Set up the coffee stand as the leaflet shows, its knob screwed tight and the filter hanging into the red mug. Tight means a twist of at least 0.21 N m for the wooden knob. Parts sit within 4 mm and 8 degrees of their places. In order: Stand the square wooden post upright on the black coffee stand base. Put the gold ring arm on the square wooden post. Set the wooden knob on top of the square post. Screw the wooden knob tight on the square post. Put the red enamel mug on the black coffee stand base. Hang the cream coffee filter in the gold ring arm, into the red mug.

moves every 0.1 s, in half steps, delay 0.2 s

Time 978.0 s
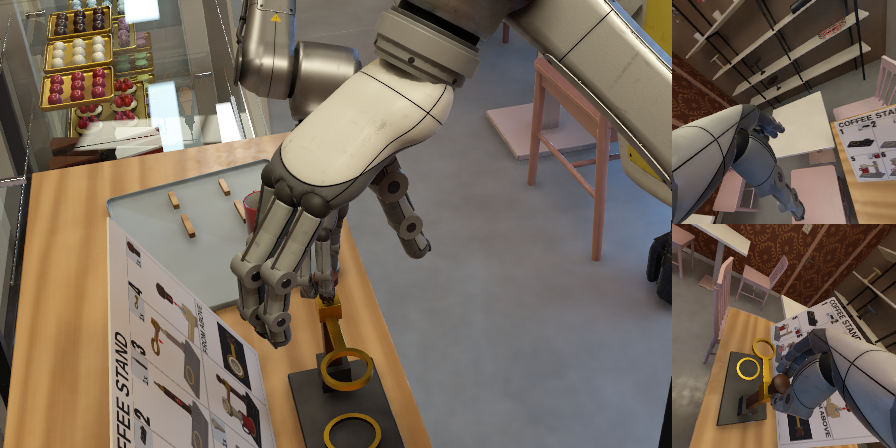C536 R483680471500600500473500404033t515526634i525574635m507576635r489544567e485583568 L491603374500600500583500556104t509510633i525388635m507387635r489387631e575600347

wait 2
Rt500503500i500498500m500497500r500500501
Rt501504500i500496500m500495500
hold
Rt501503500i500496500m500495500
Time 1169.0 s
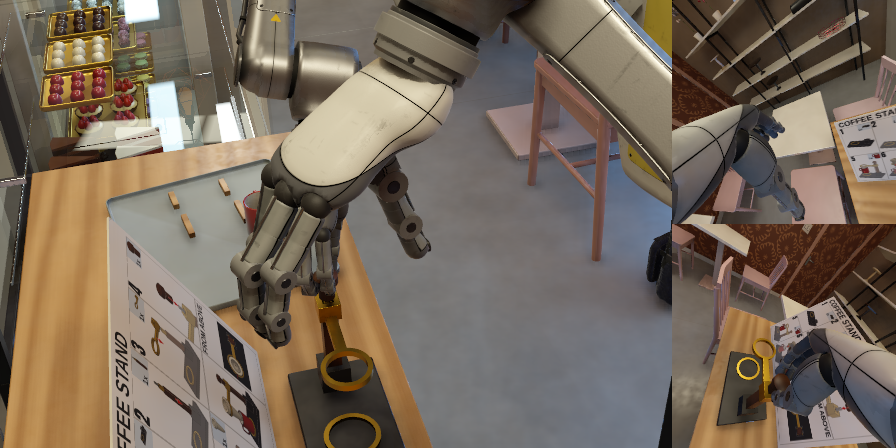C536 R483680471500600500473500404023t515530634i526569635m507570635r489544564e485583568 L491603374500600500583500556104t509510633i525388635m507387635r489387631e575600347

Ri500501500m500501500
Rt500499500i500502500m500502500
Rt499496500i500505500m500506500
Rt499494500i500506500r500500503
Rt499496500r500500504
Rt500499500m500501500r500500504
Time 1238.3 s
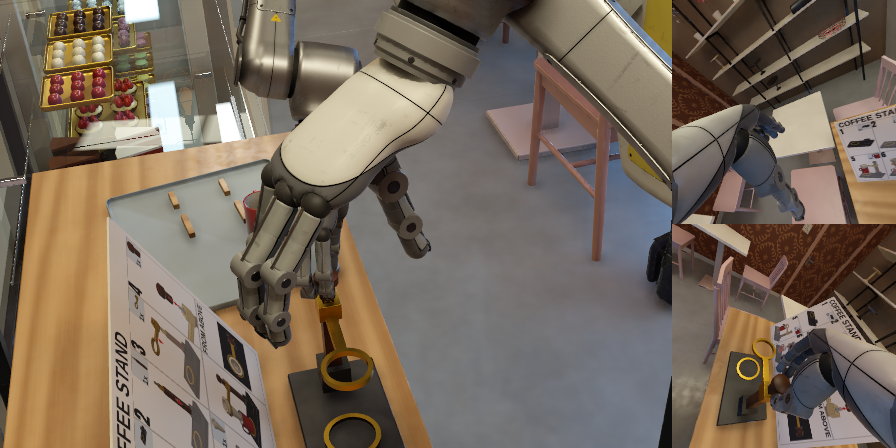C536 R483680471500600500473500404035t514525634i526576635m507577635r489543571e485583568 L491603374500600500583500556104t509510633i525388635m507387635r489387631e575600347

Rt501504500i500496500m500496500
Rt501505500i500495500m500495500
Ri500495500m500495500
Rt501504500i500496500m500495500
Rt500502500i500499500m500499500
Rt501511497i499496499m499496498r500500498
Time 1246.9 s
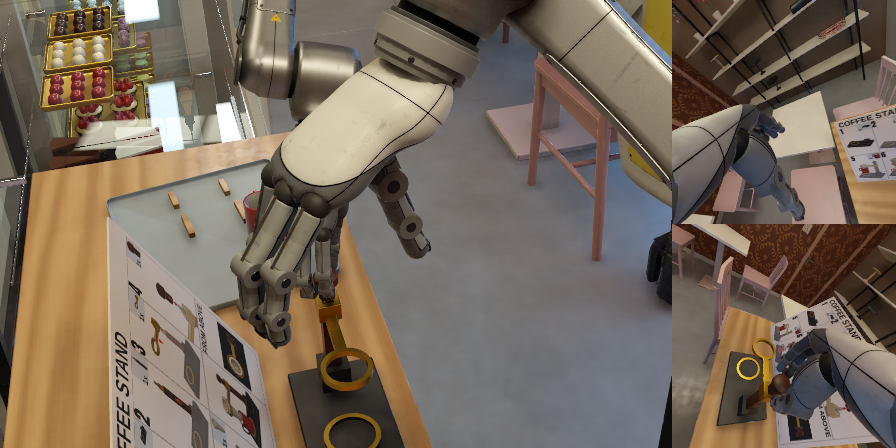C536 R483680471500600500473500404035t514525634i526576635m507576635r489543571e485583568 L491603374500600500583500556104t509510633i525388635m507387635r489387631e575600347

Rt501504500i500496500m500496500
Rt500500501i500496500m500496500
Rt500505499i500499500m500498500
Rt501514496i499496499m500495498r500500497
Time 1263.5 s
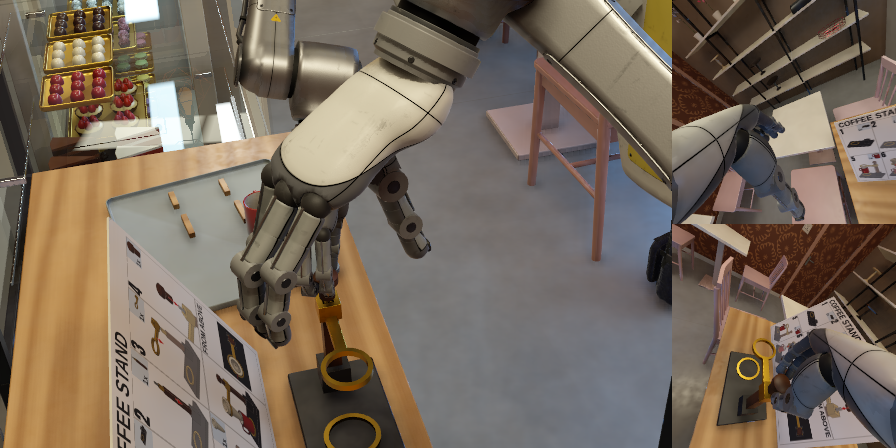C536 R483680471500600500473500404028t515528634i526572635m507571635r489543571e485583568 L491603375500600500583500556104t509510633i525388635m507387635r489387631e575600347

Rt500508498i500498499m500496498r500500498
Rt501509498m500495498r500500497
Rt501510498i499496499m500494498r500500497
Rt501510498i499495499m500493498r500500497
Rt500505499i500498500m500497499r500500499
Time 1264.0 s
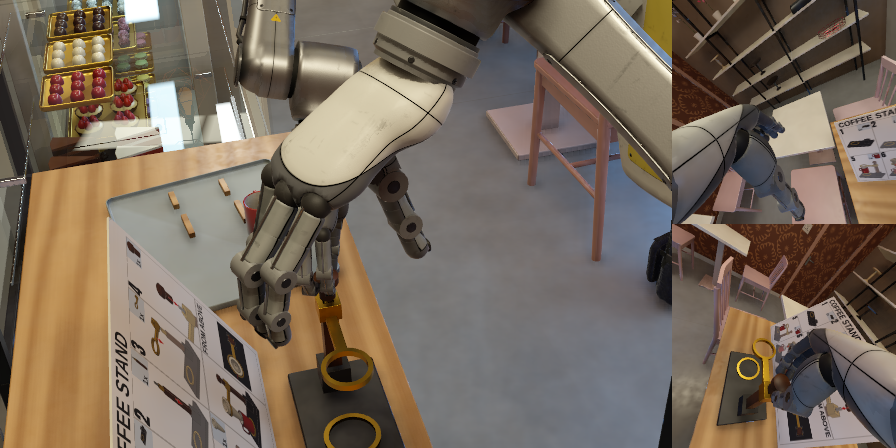C536 R483680471500600500473500404024t515530634i526570635m507570635r489543569e485583568 L491603375500600500583500556104t509510633i525388635m507387635r489387631e575600347

Rt500499500i500501500m500501500r500500502
Rr500500502
Rt500499500i500502500m500501500
Rt500499500m500501500
Rt500499500i500502500m500502500
Rt499497500i500503500m500503500
hold
Ri500502500m500504500r500500501
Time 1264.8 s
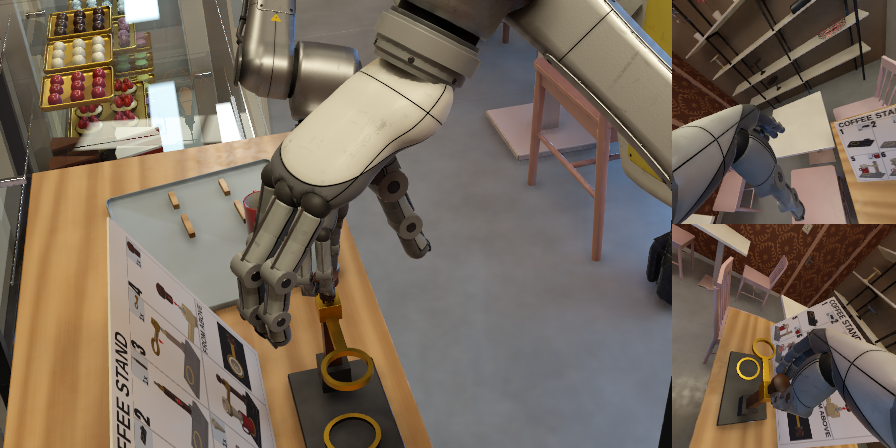C536 R483680471500600500473500404028t515528634i526572635m507572635r489543569e485583568 L491603374500600500583500556104t509510633i525388635m507387635r489387631e575600347

Ri500502500
Rr500500502
hold
Ri500501500
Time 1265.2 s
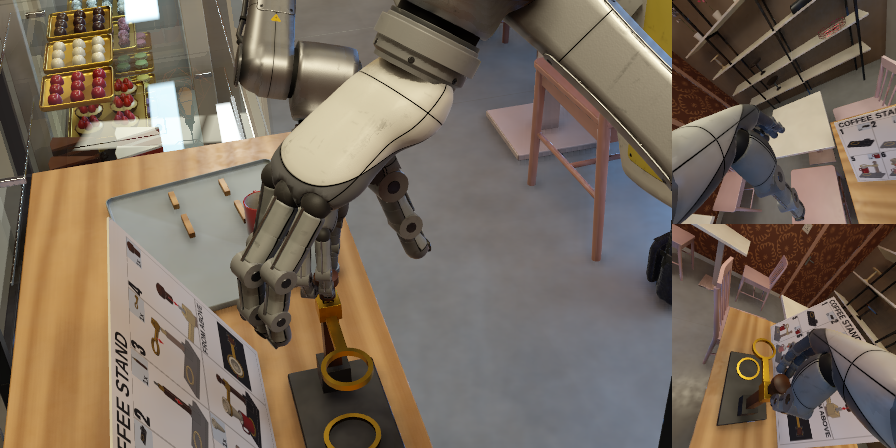C536 R483680471500600500473500404034t514526634i526575635m507576635r489543570e485583568 L491603374500600500583500556104t509510633i525388635m507387635r489387631e575600347

hold
Rt501503500i500498500m500496500
Rt501504500i500497500m500495500
Rt501504500m500495500
Rt501504501i500497501m500495500
Rt500499500i500497500
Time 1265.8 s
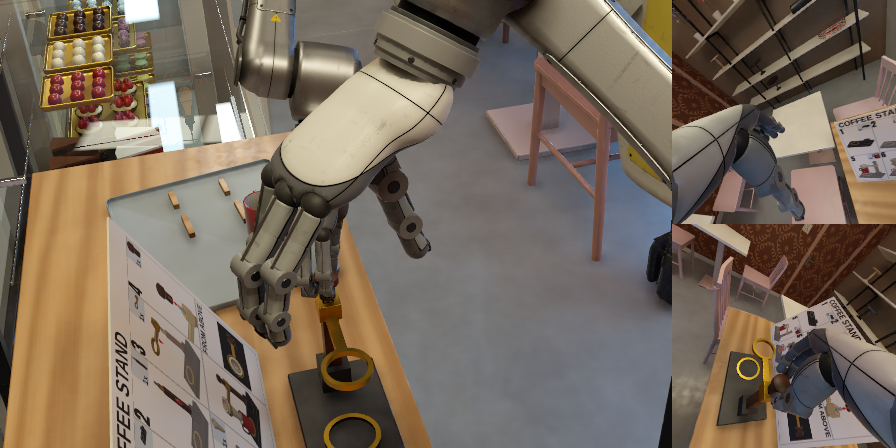C536 R483680471500600500473500404028t515529634i526573635m507572635r489543571e485583568 L491603375500600500583500556104t509510633i525388635m507387635r489387631e575600347

Ri500496500m500499500
Rt501506498i500498499m500497498
Rt501516496i499495498m500493497r500500497
Rt502524493i499492497m499489495
Rt502520494m499490496r500500497
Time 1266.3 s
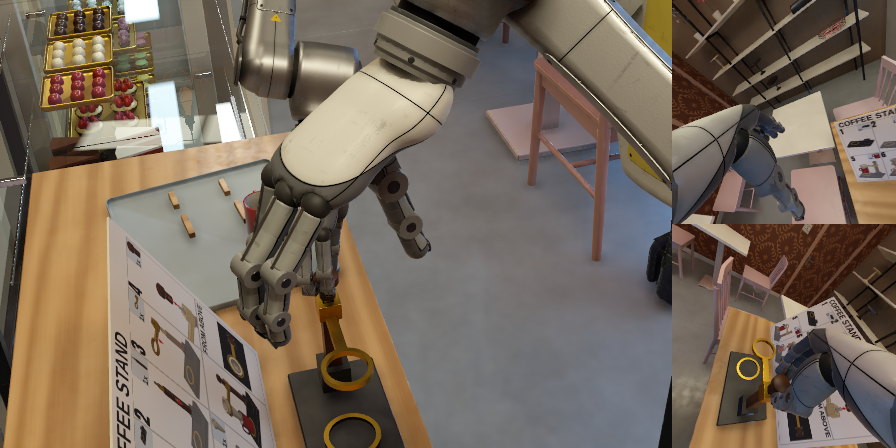C536 R483680471500600500473500404025t515529634i526570635m507570635r489543571e485583568 L491603374500600500583500556104t509510633i525388635m507387635r489387631e575600347

Rt501515496i499495499m499492497r500500497
Rt500507499i499497500m500496499r500500499
Rt500499500i499500500m501500500r500500501
Ri500501500m501501500r500500502
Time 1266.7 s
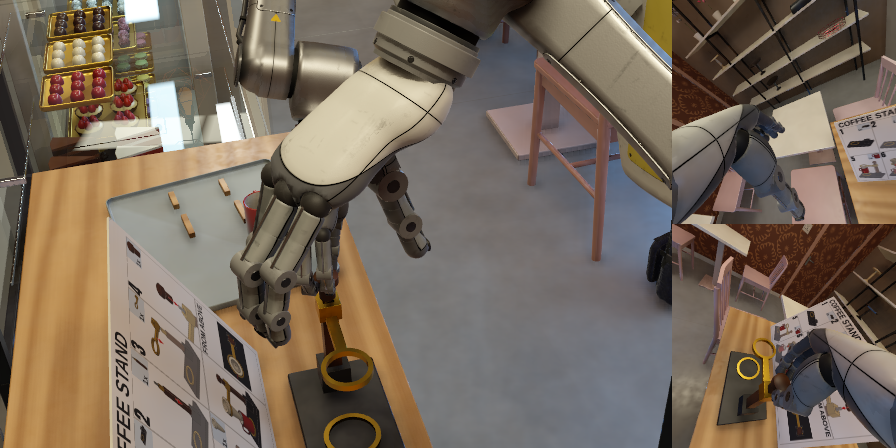C536 R483680471500600500473500404022t515531634i525570635m506569635r489543567e485583568 L491603375500600500583500556104t509510633i525388635m507387635r489387631e575600347

hold
Rt500500499i500501500m500501500
Rt500499500i500501500m500502500
Rt500497500i500503500m500504500
hold
Rm500503500r500500501
Rt500499500i500502500m500502500r500500502
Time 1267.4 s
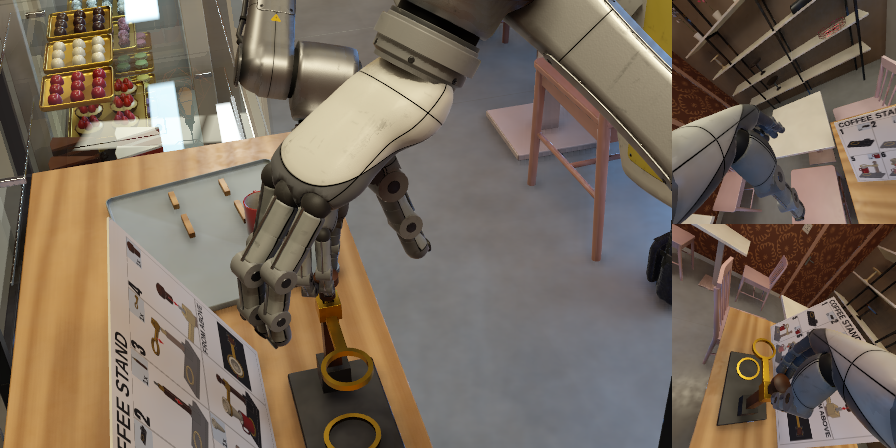C536 R483680471500600500473500404031t515527634i525573635m507574635r489543569e485583568 L491603374500600500583500556104t509510633i525388635m507387635r489387631e575600347

Rt500499500i500502500
Rm500501500
Ri500502500r500500501
hold
Rt500503500i500498500m500496500
Rt501504500m500495500
Rm500495500
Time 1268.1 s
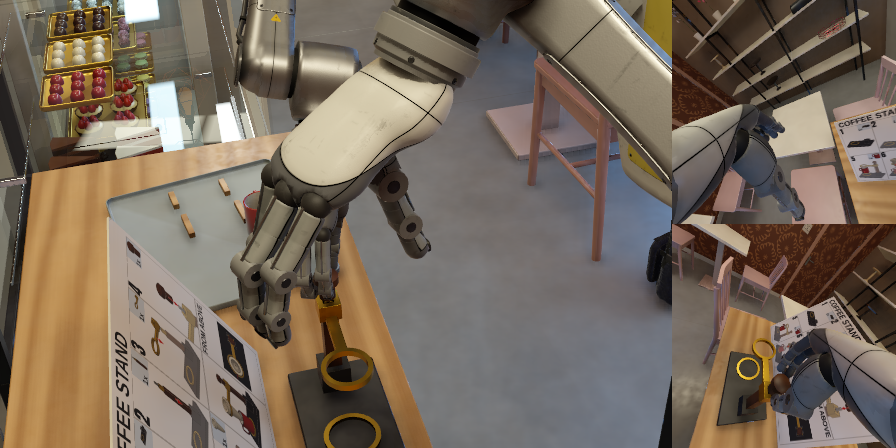C536 R483680471500600500473500404034t515526634i525576635m507576635r489543571e485583568 L491603374500600500583500556104t509510633i525388635m507387635r489387631e575600347

Rt500503501i500497501m500496500
Rt500498500
Ri500496500m500499500
Rt500504499i500499499m500498499
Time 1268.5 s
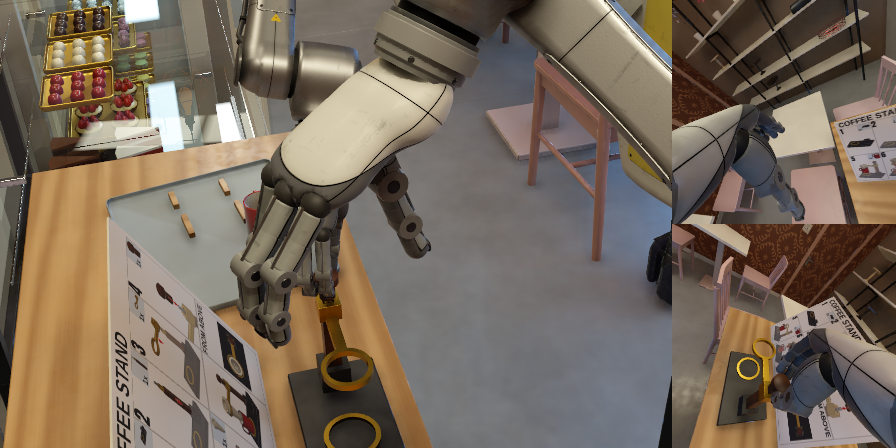C536 R483680471500600500473500404027t515529634i525573635m507571635r489543571e485583568 L491603375500600500583500556104t509510633i525388635m507387635r489387631e575600347

Rt501512498i500497499m499495498r500500497
Rt501513498i500497499
Rt501510498m499494498r500500497
Rt501512497i499495499m500493498r500500497
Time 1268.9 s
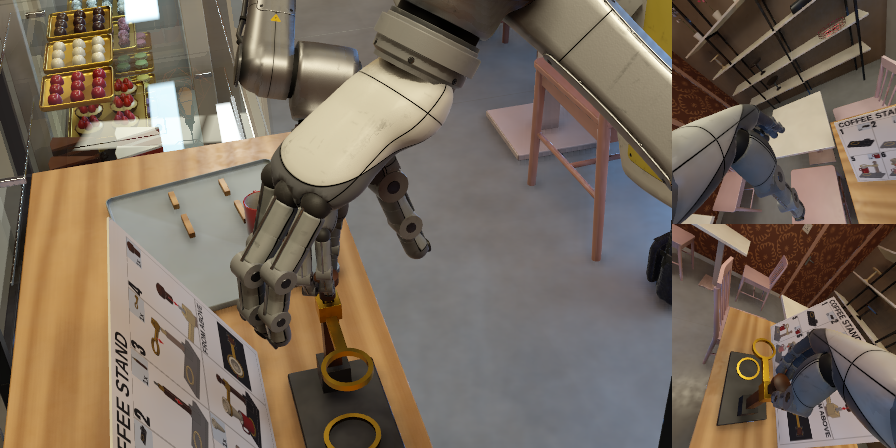C536 R483680471500600500473500404024t515530634i525570635m507570635r489544570e485583568 L491603374500600500583500556104t509510633i525388635m507387635r489387631e575600347

Rt500506499i499498500m500497499r500500499
Rt500499500i500501500m500501500r500500501
Rr500500502
Rt500499500i500501500m500501500
Ri500502500m500501500
Rt500499500m500502500
Rt499497500i500504500m500504500
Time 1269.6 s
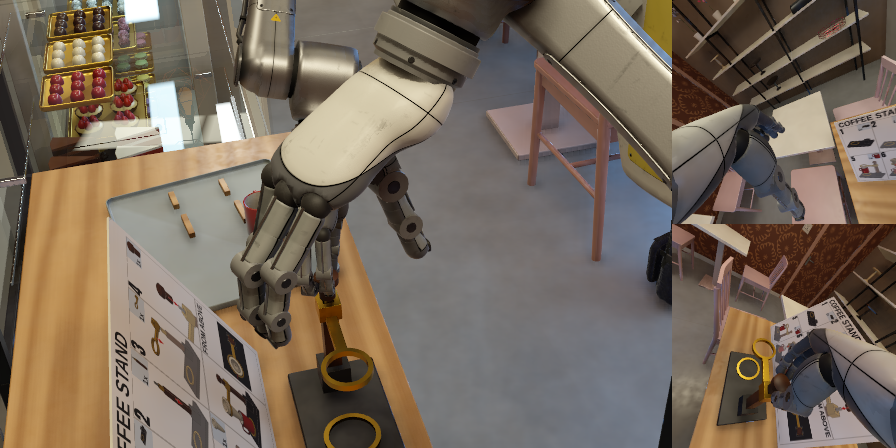C536 R483680471500600500473500404027t515529634i525572635m506572635r489544569e485583568 L491603374500600500583500556104t509510633i525388635m507387635r489387631e575600347

Rt499496500
Rt500498500i500502500m500503500
Rt500499500i500501500m500502500r500500502
Ri500501500
Rt500499500r500500502
hold
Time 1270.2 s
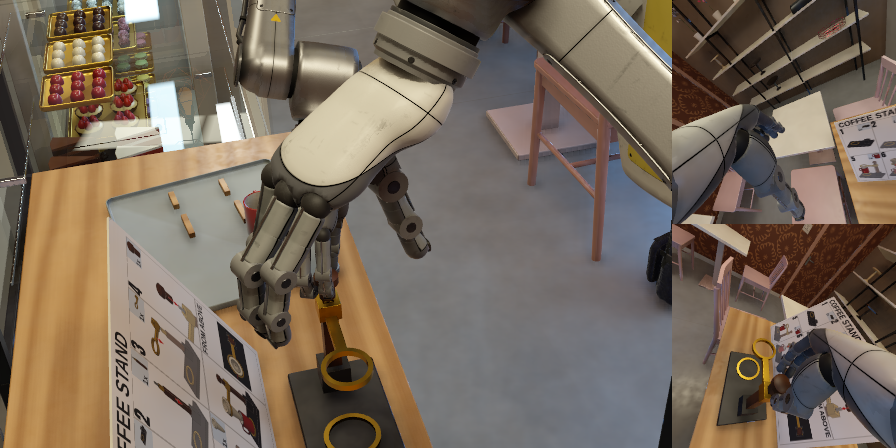C536 R483680471500600500473500404035t514525634i525576635m506576635r489543570e485583568 L491603374500600500583500556104t509510633i525388635m507387635r489387631e575600347

hold
Rt501504500i500497500m500497500
Rt501505500i500496500m500495500
Rt501505500
Rt501504500i500496500m500495500
Rt500499500i500496500
